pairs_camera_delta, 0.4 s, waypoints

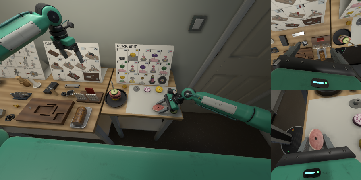R 158 122 676, -71 48 52, -9 -78 62, 51. L -358 -183 576, 0 62 78, 91 32 -25, 110. Base. Head 5 52. Camera 623, 0 -62 -79

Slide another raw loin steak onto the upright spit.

R: position x=-4 y=-23 z=-27 rotation rx=+0.0 ry=+0.3 rz=+0.3 grip=-5 | L: position x=-1 y=+0 z=+0 rotation rx=+0.0 ry=-0.2 rz=-0.2 | base forward=+0 left=+0 turn_left=+0.0 | head pan=-0.3 tilt=-0.4
